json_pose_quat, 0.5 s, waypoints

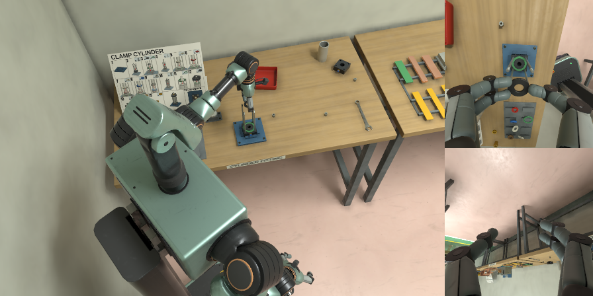R 284 -208 946, 51 12 -85, -23 97 0, 70, tips 0 -44 145, 12 43 147, -12 43 147. L 578 381 1051, 0 0 -100, -51 -86 0, 25, tips 0 23 130, 12 -18 130, -12 -20 131. Base. Camera -69 -425 2317, 28 47 -84, 77 -63 -9
{"right": {"position": [0.284, -0.208, 0.946], "rotation": [0.273, -0.111, 0.955, 0.030], "gripper": 0.070, "thumb": [0.000, -0.044, 0.145], "index": [0.012, 0.043, 0.147], "middle": [-0.012, 0.043, 0.147]}, "left": {"position": [0.578, 0.381, 1.051], "rotation": [0.000, -0.965, 0.264, -0.002], "gripper": 0.025, "thumb": [0.000, 0.023, 0.130], "index": [0.012, -0.018, 0.130], "middle": [-0.012, -0.020, 0.131]}, "base": [0.000, 0.000, 0.000]}

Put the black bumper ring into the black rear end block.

{"right": {"thumb": [0.000, -0.043, 0.145]}, "left": {"position": [0.577, 0.381, 1.050], "rotation": [0.003, -0.965, 0.264, 0.002], "gripper": 0.010, "thumb": [0.000, 0.021, 0.128], "index": [0.012, -0.016, 0.129], "middle": [-0.012, -0.018, 0.131]}}
